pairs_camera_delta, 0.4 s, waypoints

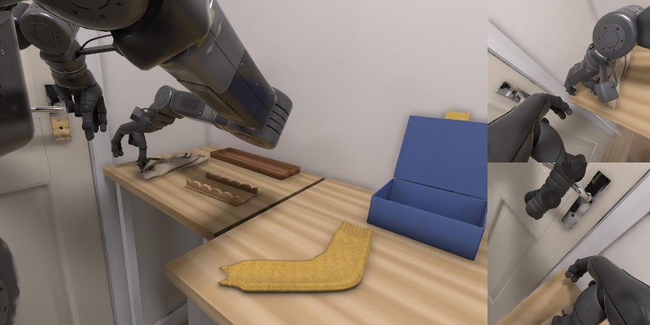R -329 -15 780, -26 89 38, -89 -37 27, 65, tips 15 7 124, 24 87 125, 6 87 125, -10 40 66, -21 39 59. L -330 -72 600, -3 95 30, 26 30 -92, 68, tips 15 -5 124, 24 -88 125, 6 -88 125, -10 -41 66, -21 -39 59. Base. Camera 273, 3 -95 -30

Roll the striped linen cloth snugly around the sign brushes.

R: position x=+15 y=-22 z=-10 rotation rx=-1.3 ry=+3.3 rz=+0.9 grip=-5 thumb thumb_x=+0 thumb_y=+5 thumb_z=+0 index index_x=+0 index_y=-3 index_z=+0 middle middle_x=+0 middle_y=-3 middle_z=+0 ring ring_x=+0 ring_y=+0 ring_z=-1 little little_x=+0 little_y=+0 little_z=-1 | L: position x=+0 y=+0 z=+0 grip=+1 thumb thumb_x=+0 thumb_y=+0 thumb_z=+0 index index_x=+0 index_y=+0 index_z=+0 middle middle_x=+0 middle_y=+0 middle_z=+0 ring ring_x=+0 ring_y=+0 ring_z=-1 little little_x=+1 little_y=+0 little_z=+0 | base forward=+0 left=+0 turn_left=+0.0
